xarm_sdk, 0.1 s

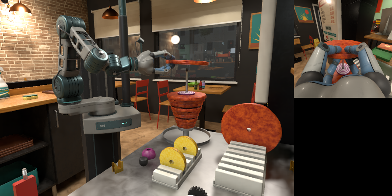R 301 295 375, 3 100 3, 71 0 -71, 20, tips 0 -19 156, 19 0 157, 0 20 156, -20 0 156. Base. Camera 1122 -96 382, -93 31 -19, 32 95 -3
arm.set_servo_cartesian([300.5, 295.1, 375.0, -87.4, -44.9, -3.4])
arm.set_gripper_position(104)
arm.move_thumb(0.0, -19.2, 156.1)
arm.move_index(19.1, 0.0, 156.7)
arm.move_middle(0.0, 19.5, 155.6)
arm.move_ring(-19.6, 0.0, 156.3)
base.move(0.0, 0.0, 0.0)

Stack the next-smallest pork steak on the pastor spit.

arm.set_servo_cartesian([300.8, 294.2, 366.6, -86.9, -44.9, -3.8])
arm.set_gripper_position(25)
arm.move_thumb(0.0, 9.5, 137.3)
arm.move_index(-22.4, 0.0, 123.6)
arm.move_middle(0.0, -20.2, 124.5)
arm.move_ring(22.3, 0.0, 124.3)
base.move(0.1, 0.0, 0.0)
